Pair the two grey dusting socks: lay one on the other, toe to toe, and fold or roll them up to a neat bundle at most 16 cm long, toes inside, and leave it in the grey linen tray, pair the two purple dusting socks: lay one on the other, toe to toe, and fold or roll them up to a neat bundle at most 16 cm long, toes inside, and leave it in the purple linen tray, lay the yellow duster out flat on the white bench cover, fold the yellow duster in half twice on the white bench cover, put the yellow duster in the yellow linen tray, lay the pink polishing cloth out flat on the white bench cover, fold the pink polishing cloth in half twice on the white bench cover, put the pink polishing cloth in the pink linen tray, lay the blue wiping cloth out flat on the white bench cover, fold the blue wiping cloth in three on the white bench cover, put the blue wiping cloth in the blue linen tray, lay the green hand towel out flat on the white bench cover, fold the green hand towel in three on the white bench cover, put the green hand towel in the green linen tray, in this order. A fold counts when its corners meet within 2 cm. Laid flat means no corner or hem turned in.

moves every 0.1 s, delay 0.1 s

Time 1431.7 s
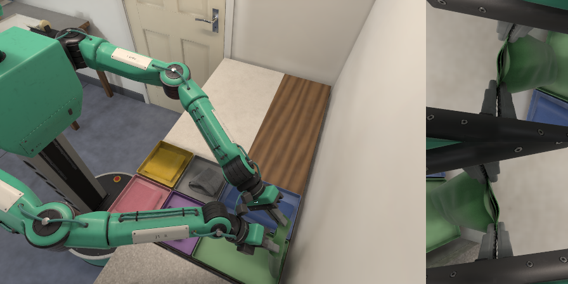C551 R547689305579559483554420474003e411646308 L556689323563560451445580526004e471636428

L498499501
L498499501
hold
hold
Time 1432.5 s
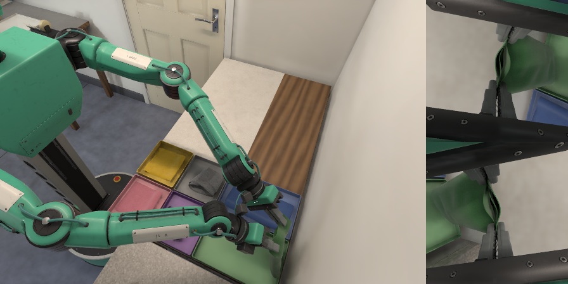C551 R547689306579559482554420474003e411646308 L555689323563560451445580526004e471636428

hold
hold
hold
hold
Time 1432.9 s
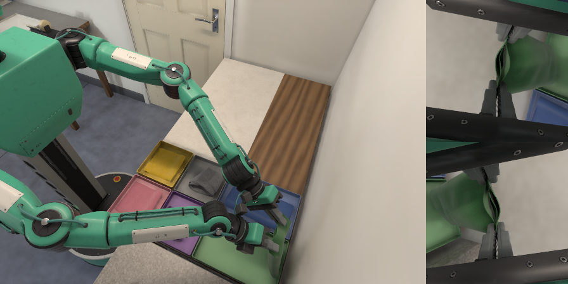C551 R547689306579559482554420474003e410646307 L555689323563560451445580526004e471636428

hold
hold
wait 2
R496499502 L496500502500500499500
R495501503500500499500 L494501502
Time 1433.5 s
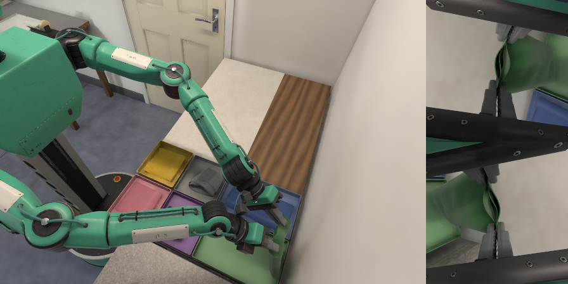C551 R547689306579559482554420474003e410646307 L555689323563560451445580526004e471636428

R494502503 L493502503499500499500
R493503502499500499500 L493503504499500499500
R492504502499500499500 L493505504e500501500
R493505503 L494505502500500499500
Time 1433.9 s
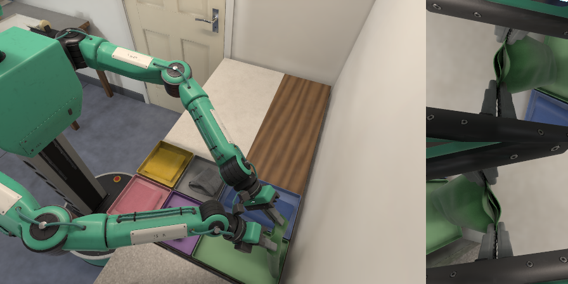C551 R546690307579558482554419475003e409646305 L553690324564558450446580525004e472636430

R495506502500500498500 L496505501500500498500
R497506501 L497507501
R498506500 L498506501499500499500
R499503500 L499503501
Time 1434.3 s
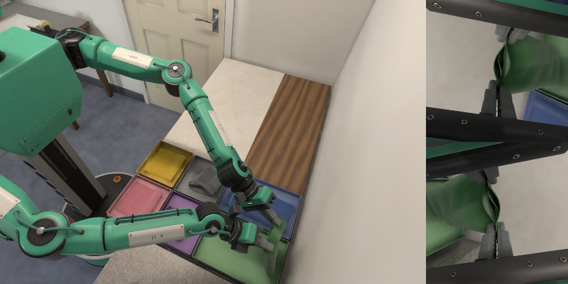C551 R544693307580557482552418475003e408649304 L552693324565557450448581525004e472637431

R499501501499500499500 L499501501
R498499501
hold
hold
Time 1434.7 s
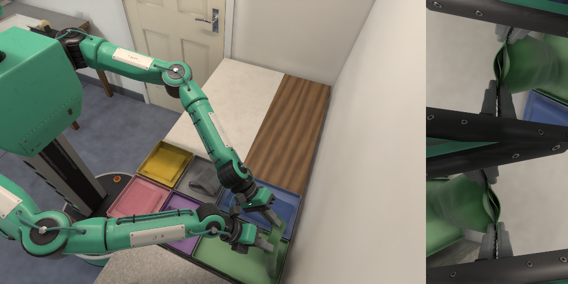C551 R544694307581556482551418476003e408649304 L553695324565557450448582525004e472638431

hold
hold
hold
hold
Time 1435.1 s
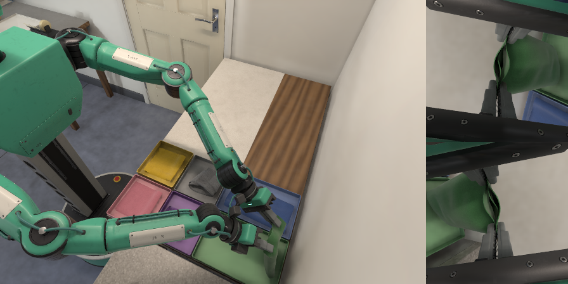C551 R544694307581556482551418476003e408649304 L553695324565557450448582525004e472638431

R503498499 L503498499500500499500
R508498496 L508498496
R513498494499500498500 L513498494499500498500
R515498492 L516498493
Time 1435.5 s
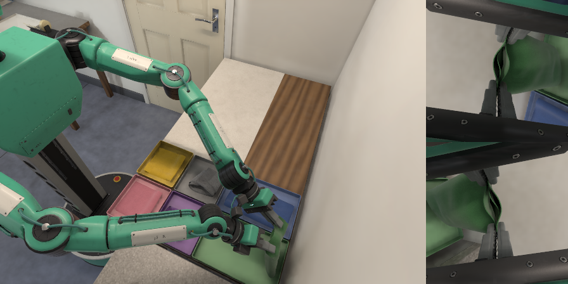C551 R547694306581556482551418476003e411649309 L555694323566556450449582525004e470640426

R514498494499500498500 L514499493499499498500
R509499496 L510499495499499498500
R500504499499501499500 L501503500
R492509503500501500500 L494508504500500500500
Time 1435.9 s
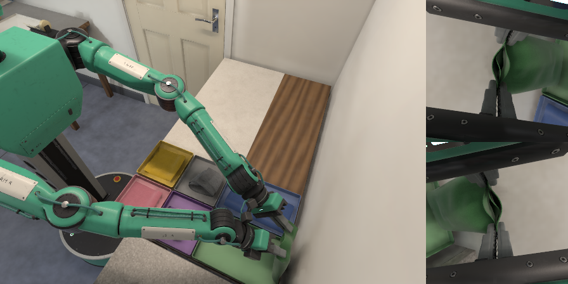C551 R554695303582554482550417476003e416649322 L561695320567554450450583524004e465643418

R486512504500500501500 L488512507501500501500
R483513505501500503500 L485514507501500502500
R481513507502500504500 L481515508502500503500
R480512510502500504500e491504481 L480515510502500504500
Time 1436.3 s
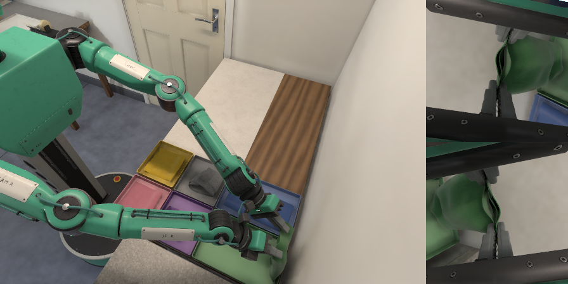C551 R550701304580556481552418475003e413652315 L558700322566556450449582524004e467644423

R478513511502500504500e490504480 L478514511502500505500e506499513
R477514510502500504500e491505483 L478514511502500505500
R478515509502499505500 L478514510502501505500
R480516509502499505500 L479515509502501505500
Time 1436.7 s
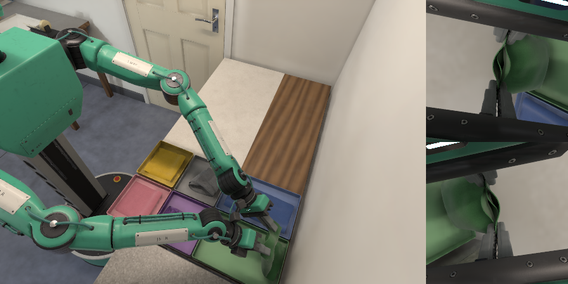C551 R543706308577561482556421473003e409653307 L551706325563561452444579526004e470643428

R482516509502500504500 L481515510502500505500
R483514508502500504500 L483513509502500504500
R486511506502500504500 L486511507502500503500
R488509505502500503500 L488509505502500503500
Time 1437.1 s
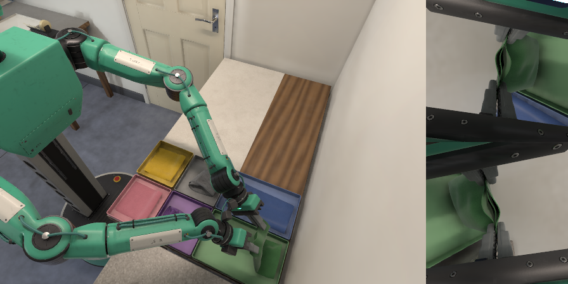C551 R535713311573566485561426471003e405656302 L543713329558567453439574529004e472644434

R492505503 L492505503
hold
hold
R499499501
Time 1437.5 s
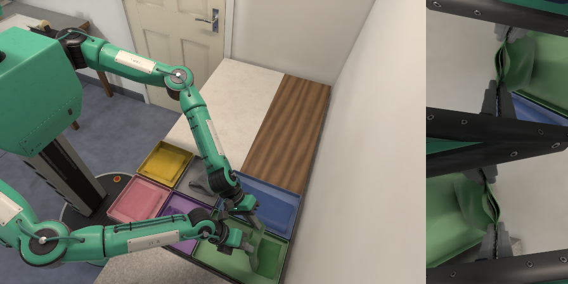C551 R533715312572568486562428470003e404656301 L541715330557569454437572530004e472645434

hold
hold
L499499501
R499499501
hold
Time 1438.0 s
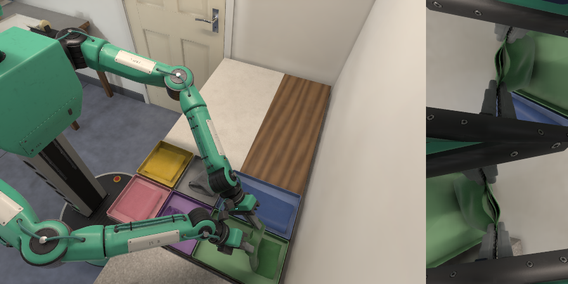C551 R533716312572568486562428470003e404657301 L541715330557569454437572530004e472645434

hold
hold
R493503502501500502500 L494503503500500501500
R489508505501500503500 L489507505501500503500
R485511507502500504500 L486511507502500504500
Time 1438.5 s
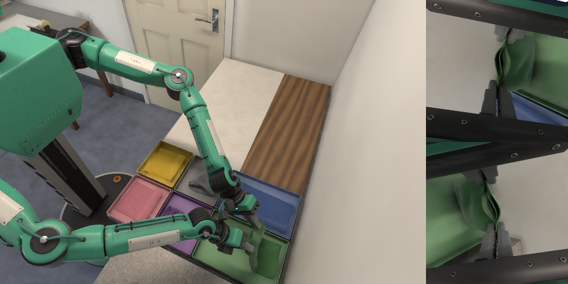C551 R533716312571569486563429470003e404657301 L541716330556569454437572530004e472645435

R483513507502500504500 L484513507502500504500
R482515508502500505500 L482516508503500505500
R481518508502500506500 L481518509503500506500
R480519509503500506500 L480519510503500506500e499506501
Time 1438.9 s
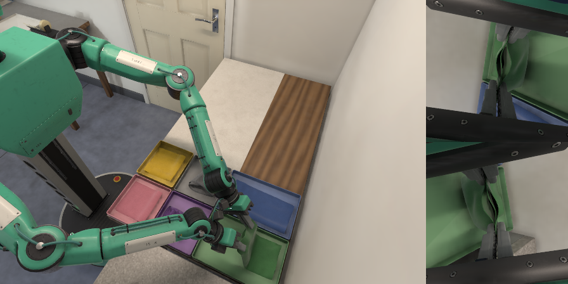C551 R527722315567573488567433468003e402659299 L535722333552574457433567532004e473647437

R479522510503500507500 L479522511503500506500e499506501
R478522510503500507500 L478522510503500507500
R478522510503500507500 L477523509503500507500
R478520509503500506500e496507498 L478522509503500506500
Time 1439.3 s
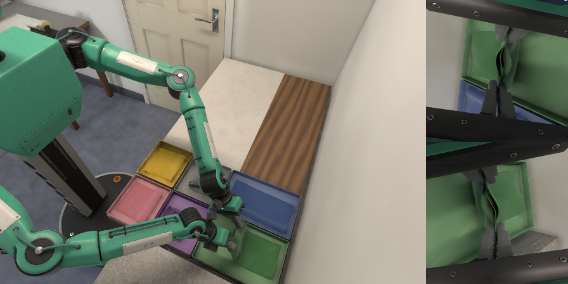C551 R518731319560580491573441465003e399663297 L526731337545580460427559534004e473649439

R477520510503500506500e496507498 L478522509503500506500
R479519509503500505500e496508500 L480519509503500506500
R481519509503500505500 L481518508503500505500
R483519507502500505500 L482517508502500504500
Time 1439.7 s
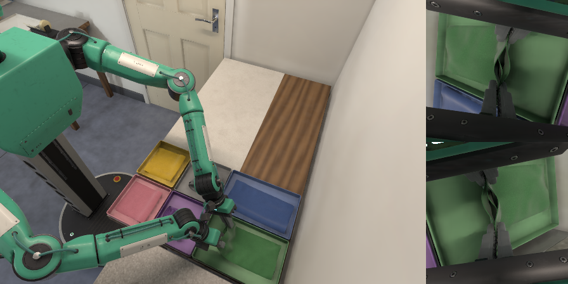C551 R510740323553584494577449463003e396665295 L518740340538585463422551537004e472652441

R485517506502500504500 L484517507502500504500
R488514505502500503500 L487514506502500504500
R490512504502500503500 L490512504501500503500
R494506503 L494506502
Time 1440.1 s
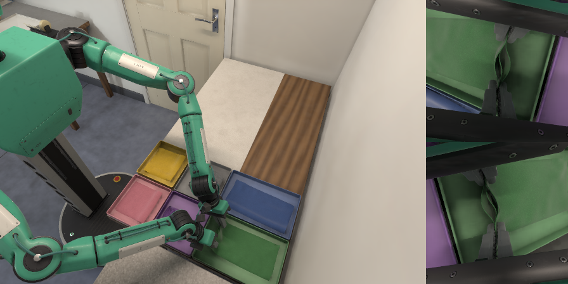C551 R504748325548588497580454462003e395669295 L512748343533588466419545538004e471656441

hold
L498499501
hold
R498499500500500501515 L498499501501500501514
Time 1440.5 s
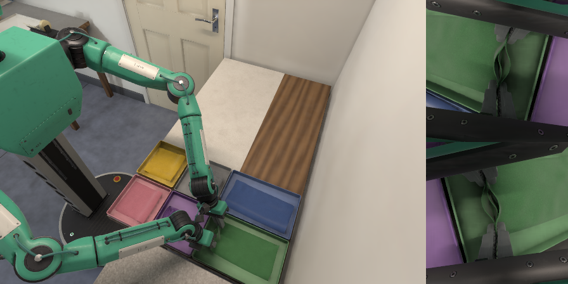C551 R503750326547588498581456461003e394670296 L511750343532588466419544538004e471657442

R497500501501500504506 L498499501502500504506
R496500501503500507500 L497499501503500507500
R495499502504500509504 L496500502504500509507
R494499502505500510514 L494499502505500510514e496502488
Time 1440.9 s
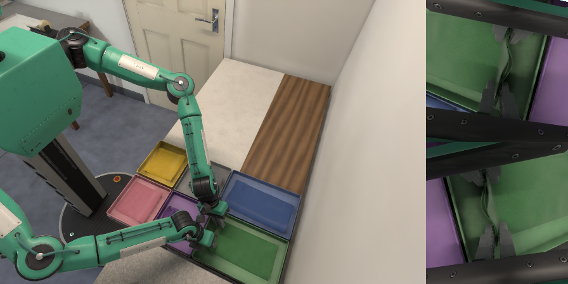C551 R502750326542591499583461460009e395669297 L510750343527591468417539539009e471657441

R494499503505500510500 L494499503505500511500e496502487
R494499502505500510500 L494498502505500510500
R496497502504500508500 L495497502504500508500
R498493502503500506500 L496493501503501506500
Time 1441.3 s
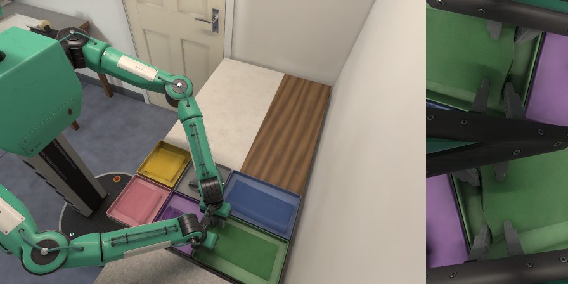C551 R500750327528596506588476458023e398669300 L508750344513596475412523541023e470657437

R498488501 L498489502
R497483501500500501503 L498484502500500500503
R496477502499500498500e499488490 L497478502499499498500
R496475501499500497500 L496474502499500497500
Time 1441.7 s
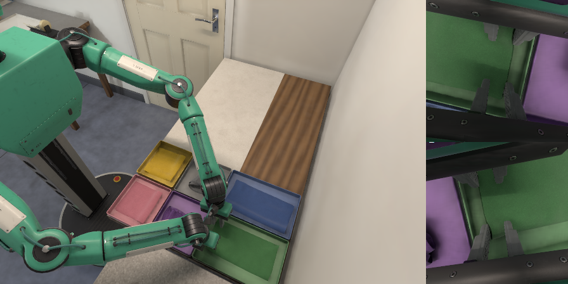C551 R500746327523597508589482458026e399667300 L507746344508597477411517542026e470656437

R497482501499500497500 L496482501499500497500
L498493501
hold
R500499500 L499499500
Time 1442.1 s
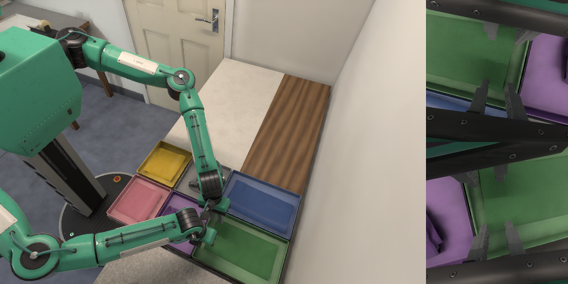C551 R499739327527596507588479458026e398663296 L507739345512596476412521542026e472651440

hold
hold
hold
R499498500 L500498500
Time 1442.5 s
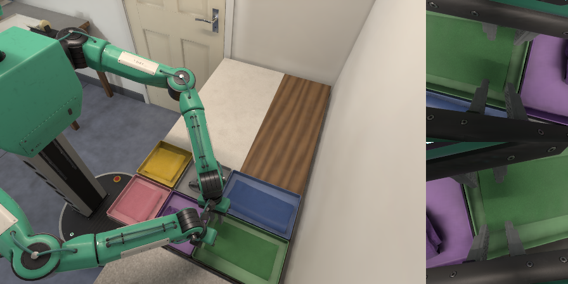C551 R499739327526596507588479458026e398663296 L506739345512596476412521542026e472651440

hold
hold
hold
R497491501 L497491503
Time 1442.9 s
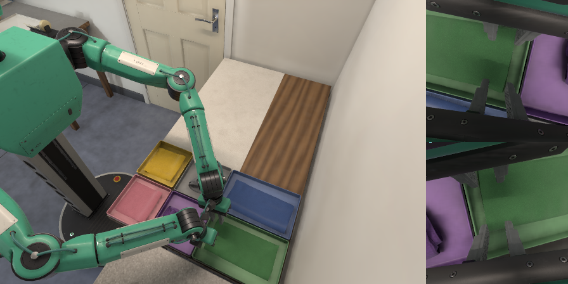C551 R499739327526596507588479458026e398663296 L507739345512596476412521542026e472651440

R495482502 L495483505
R491474502499500499500 L493475507499500499500
R487471503499500498512 L491471508499500498512e506481513
R483468504 L487467511499500498500e507477516
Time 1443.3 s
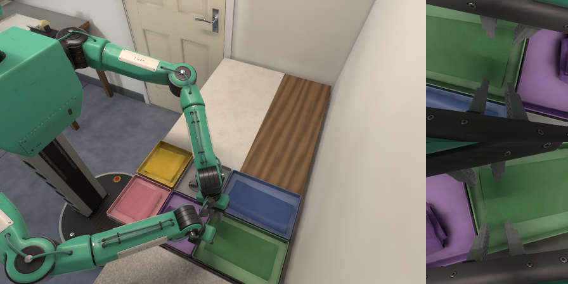C551 R497733328527596507588478458026e396660292 L505734346512596475412522542026e474647444

R478465504499500498524 L483465514499500498518e507477520
R472466504 L479466519e506479524
R467466505499500498512 L475466522499500499512e504478527
R462468506499499498500 L471467526499500498500
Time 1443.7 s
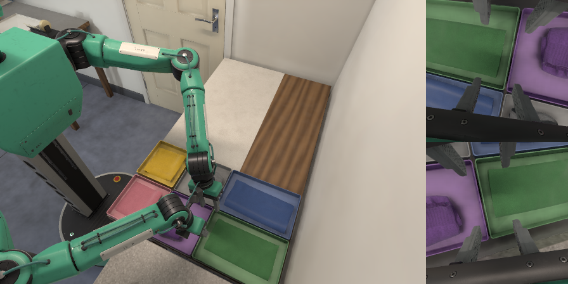C551 R489720329530595505587475458050e390654283 L499720352515595474412525541050e477637454

R458470506499499498512 L468469530499500498512
R455476507499500499500 L466475533500500498500
R454478507499500498512e487497489 L466478533499500498512e499485532
R454481507e476493481 L466483532499500498500
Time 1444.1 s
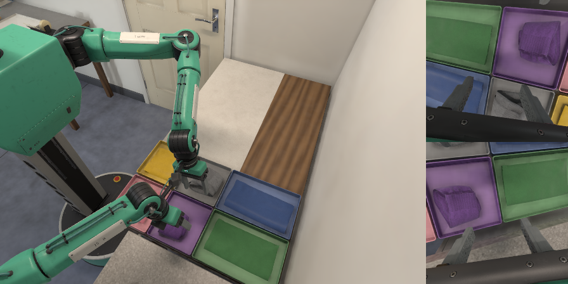C551 R472707331533594504587471459074e380648273 L486707364518594472413529541074e478628468

R454483506500500498512e475492482 L466485531499500499512
R457485506500500498500 L468486529500500499500
R459490506499500499512 L469490528500500498512
R464491506499500499500 L473491526
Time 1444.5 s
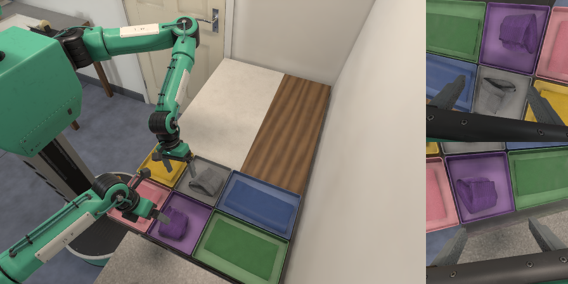C551 R453700334536593503585468459098e369645265 L473701376521593471414532540098e476624481

R468493505 L477493524500500499500
R474495504 L481494520
R479497503500500499500 L484496516500501499500
R488498502 L491498509
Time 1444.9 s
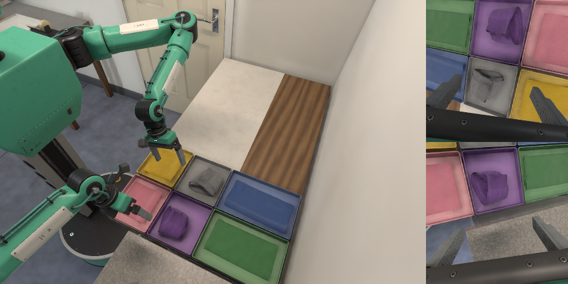C551 R440697336538593502585466459110e362645262 L463698386523593470415534540110e475623489

R495499501 L496499503500500500500
hold
hold
hold
